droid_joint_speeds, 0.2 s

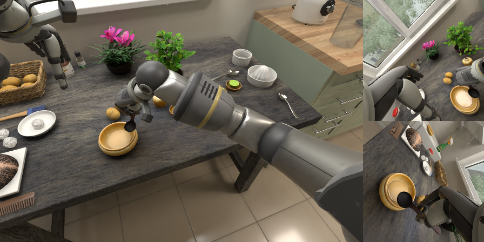R joints 54 23 -47 101 36 -72 -15, 629 -31 108, 29 -18 -94, 51 86 -1, 6, tips 12 29 104, 21 47 106, 5 48 106, -9 36 47, -18 35 42. L joints 74 23 -40 114 36 -115 51, 592 82 306, 0 0 -100, -100 0 0, 81, tips 13 10 103, 18 -89 104, 3 -89 105, -11 -90 102, -24 -88 86. Torso joints 233. Camera 196 -27 530, 62 -23 -75, -35 -94 0

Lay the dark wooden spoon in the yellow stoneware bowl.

[0.02, -0.27, -0.15, -0.18, -0.35, 0.05, 0.16, 1.00, 0.000, 0.000, 0.000, 0.000, 0.000, 0.000, 0.000, 0.000, 0.000, 0.000, 0.000, 0.000, 0.000, 0.000, 0.000, 0.00, 0.00, 0.00, 0.00, 0.00, 0.00, 0.00, 0.00, 0.000, 0.000, 0.000, 0.000, 0.000, 0.000, 0.000, 0.000, 0.000, 0.000, 0.000, 0.000, 0.000, 0.000, 0.000, 0.000]
